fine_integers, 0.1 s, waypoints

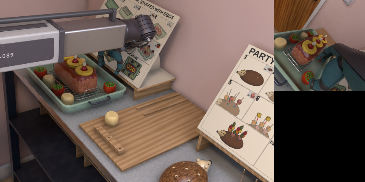R 666 179 128, 2 9 -100, -35 94 8, 58, tips 15 11 122, 24 83 123, 7 84 123, -8 32 78, -18 32 70. Base. Camera 82 -802 731, 51 69 -52, 84 -53 12
66624,17938,12844,-5423,30524,1296,5785,1469,1079,12208,2409,8345,12280,677,8383,12296,-848,3177,7824,-1791,3231,7039,0,0,0

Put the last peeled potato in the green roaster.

63582,9160,12294,-5335,30570,1192,5818,1472,1057,12206,2406,8364,12279,673,8402,12298,-852,3168,7642,-1789,3242,7017,-1,27,-1
